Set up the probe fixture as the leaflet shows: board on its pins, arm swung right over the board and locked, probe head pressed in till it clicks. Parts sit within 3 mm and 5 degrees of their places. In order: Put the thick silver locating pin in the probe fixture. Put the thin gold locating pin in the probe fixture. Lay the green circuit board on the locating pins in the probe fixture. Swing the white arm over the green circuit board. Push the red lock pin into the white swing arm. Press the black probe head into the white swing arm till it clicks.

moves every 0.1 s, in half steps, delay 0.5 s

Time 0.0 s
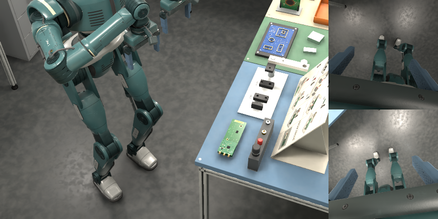C549 R460810580500600500429500429110e400783546 L488825641500600500428500430110e531786701

hold
B503498500
B510494499
B519487498
B528481497
B536476496
B543472495
B547468495
B550466495
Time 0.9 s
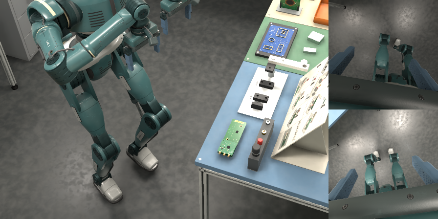C549 R461810577500600500429500429110e400783544 L489825638500600500428500430110e531786699

B551466494
B550466494
B548468495
B544471496
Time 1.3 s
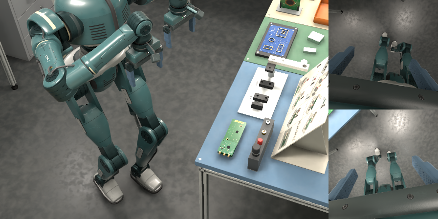C549 R463810556500600500428500430110e402783526 L492825617500600500427500431110e535786680

B537475496
B530480496
B523485497
B513491499
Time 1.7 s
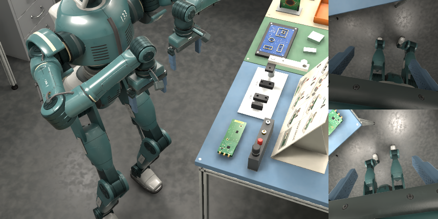C549 R466810528499600500427500432110e404783500 L496825588500600500426500433110e540786651

hold
hold
hold
hold
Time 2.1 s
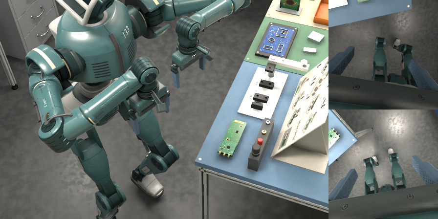C549 R468810507499600500426500433110e406783477 L499825567500600500425500434110e544786626

hold
hold
hold
L516510498500486500460
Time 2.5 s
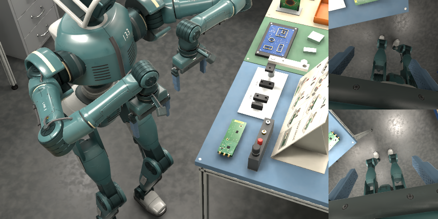C549 R468810507500600500426500432110e406783476 L499825566500600500425500434110e544786625

L534520496500470500460
L552530493500456500460
L564538491500448500460
L570540489500444500460
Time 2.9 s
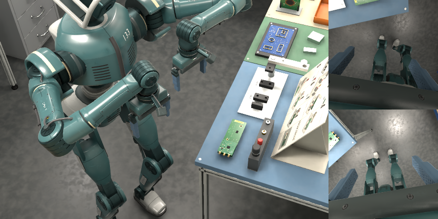C549 R468810507500600500426500433110e406783476 L499825566500600500425500434110e544786625

L570542489500442498460
L570542489500440498461
L570542489500440500500
L570540491500442500500e498506510
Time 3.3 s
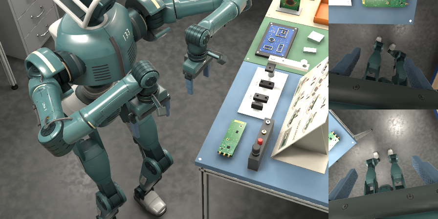C549 R468810507500600500426500432110e406783476 L508830565500600500445500417083e545788628

L570540491498442498500e498506508
L570538489498442498500
L568540489500442498500
L568542489500442498500
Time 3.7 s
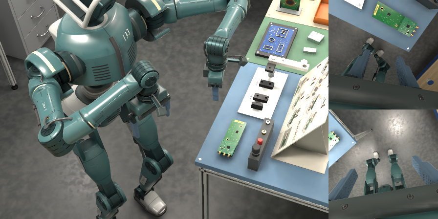C549 R468810507500600500426500432110e406783476 L525841562499600500492500400043e545794634

L570542491500442498500
L570540491500442500500
L568540489498442500500
L568544489498444498500
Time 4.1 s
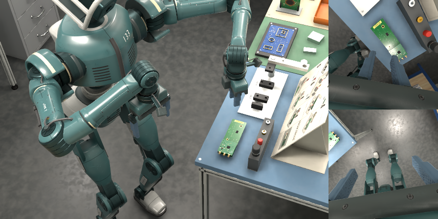C549 R468810507500600500426500433110e407784476 L541850559500600500537500407031e545797635

L566544491500448498500
L548540493500460498500
L526532496500474498500
L510518498
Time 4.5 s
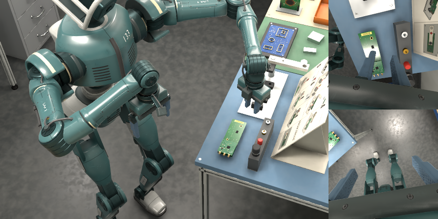C549 R468810507500600500426500432110e407784476 L554858557499600500570501428031e545799632

hold
hold
L500498500500500500500
L500502498500500500493
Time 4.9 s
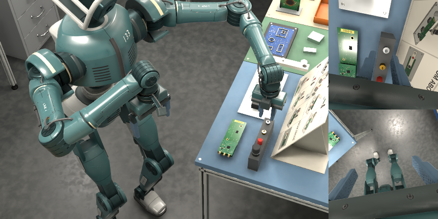C549 R468810507499600500426500432110e407784476 L567868555500600500591500459031e545804627

L500514496
L500528496
L502530498
L500526498
L500516500
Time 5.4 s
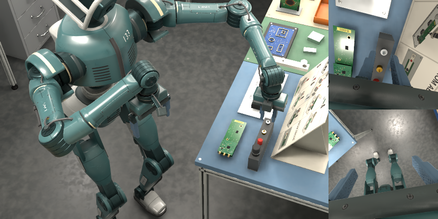C549 R468810507499600500426500432110e407784476 L567868555500600500591500460031e545804627

L500506500
hold
L500500500500500500485
hold
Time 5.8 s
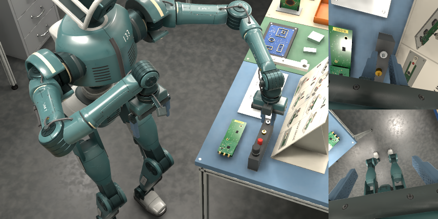C549 R468810507499600500426500433110e407784476 L567874555500600500591500459024e545806625

hold
hold
L500498500
L500488500500500500494
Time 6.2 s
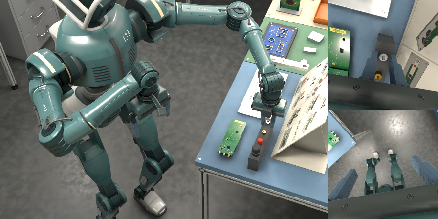C549 R468810507499600500426500433110e407784476 L567875554500600500591500459024e545807625

L500474500
L500468500
L500468500
L500482500
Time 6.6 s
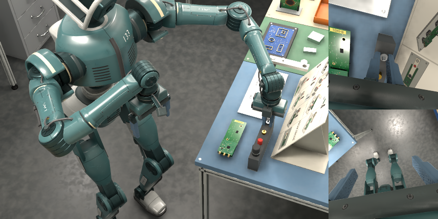C549 R468810507499600500426500432110e407784476 L567875554500600500591500459014e545807625

L500494500
hold
hold
L502502516
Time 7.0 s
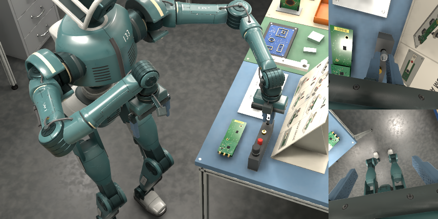C549 R468810507499600500426500432110e407784476 L567869554500600500591500459013e545804626

L506504538
L511508566
L513510586
L515512598
L517514602
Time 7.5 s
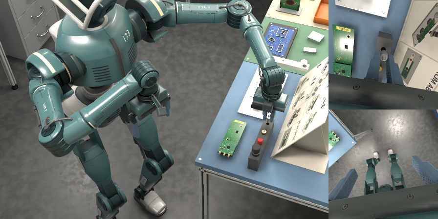C549 R468810507499600500426500433110e407784476 L568868556500600500591500459013e545804627

L517514604
L517512606
L517512604
L517514602
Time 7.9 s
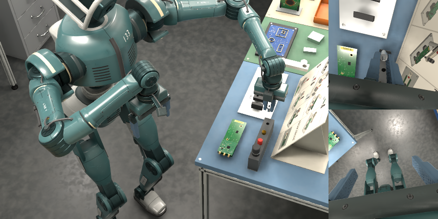C549 R468810507500600500426500432110e407784476 L571870573501600500591500459013e543804643

L515520594
L513526578
L509530550
L504528522
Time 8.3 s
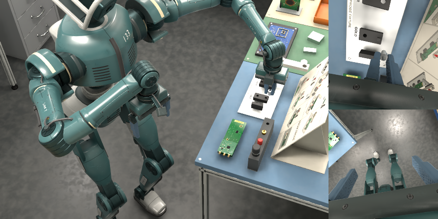C549 R468810507500600500426500432110e407784476 L574873593501600500591500459013e539803656

L502516508
L500504502
hold
hold
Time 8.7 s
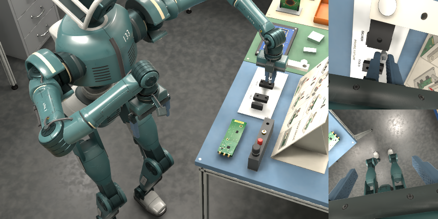C549 R468810507500600500426500433110e407784476 L578879613500600500591500459013e532802669

L502506500
L504514500
L502518500
L500516500
